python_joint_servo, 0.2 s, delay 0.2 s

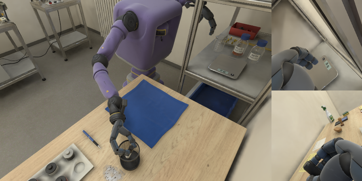R joints 31 69 -20 60 4 -18 149, 575 -769 1015, 97 0 -26, 0 -100 0, 18, tips 17 23 105, 26 57 106, 7 57 106. L joints 120 6 -83 94 77 -96 87, 469 -47 1175, 0 0 -100, -100 0 0, 83, tips 17 11 104, 26 -92 107, 7 -92 107. Torso joints 327. Camera 771 -931 1553, -49 52 -70, 74 67 -3
right.servo_j([0.548, 1.198, -0.357, 1.046, 0.072, -0.316, 2.604])
right.gripper.move(0.018)
right.move_thumb(0.017, 0.023, 0.105)
right.move_index(0.026, 0.057, 0.106)
right.move_middle(0.007, 0.057, 0.106)
left.servo_j([2.099, 0.101, -1.455, 1.648, 1.348, -1.678, 1.523])
left.gripper.move(0.083)
left.move_thumb(0.017, 0.011, 0.104)
left.move_index(0.026, -0.092, 0.107)
left.move_middle(0.007, -0.092, 0.107)
torso.move(0.327)

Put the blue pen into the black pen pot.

right.servo_j([0.548, 1.198, -0.356, 1.046, 0.072, -0.315, 2.605])
right.gripper.move(0.033)
right.move_thumb(0.017, 0.016, 0.105)
right.move_index(0.026, 0.064, 0.106)
right.move_middle(0.007, 0.064, 0.106)
